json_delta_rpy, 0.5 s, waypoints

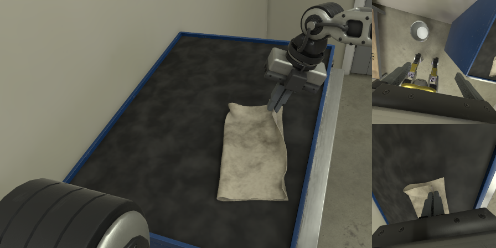R 349 -623 34, 36 9 -93, -90 -22 -37, 2. L 338 -49 200, 0 0 -100, 0 -100 0, 110. Camera 240 2 557, 35 -66 -66, -92 -37 -12

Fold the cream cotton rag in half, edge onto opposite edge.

{"right": {"position": {"x": -2.4, "y": -2.7, "z": -7.7}, "rotation": {"roll": -0.2, "pitch": 0.2, "yaw": 0.3}, "grip": 0.03}, "left": {"position": {"x": -0.4, "y": 0.1, "z": 0.2}}}
